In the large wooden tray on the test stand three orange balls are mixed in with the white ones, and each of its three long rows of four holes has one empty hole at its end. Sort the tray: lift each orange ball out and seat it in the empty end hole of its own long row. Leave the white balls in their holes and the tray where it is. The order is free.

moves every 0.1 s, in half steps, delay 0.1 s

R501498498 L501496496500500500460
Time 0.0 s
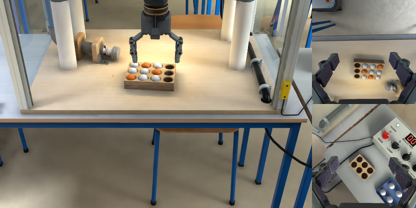C536 R678636537454583533566507575106e709606439 L499647500500600500400500500106e492554427

L499500502503508502460
L495504511511520505460
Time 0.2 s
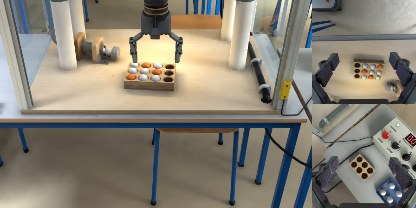C536 R678636537454583533566507575106e709606439 L499647500500600500400500501106e492554427

L489512524518538512460
L483520535525556520460
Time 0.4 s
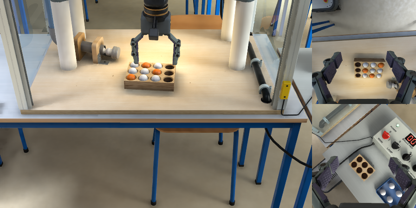C536 R678635537454583533566507575106e708606439 L499648501499600503400498507090e492555427

L480524542526566525460
L478526546526572530500
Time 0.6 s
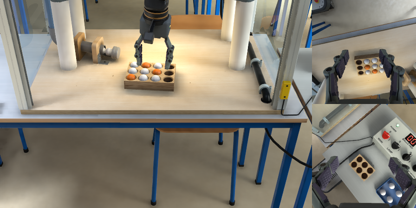C536 R678635537454583533566507575106e708606439 L497650504494599510403492523062e492557426

L477526547522572535500
L479526548518572537500
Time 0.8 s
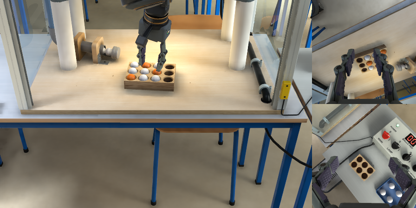C536 R678635537454583533566507575106e708606439 L495652508489598519411482541044e493563423

L479526548513570541500
L480526547509570543500
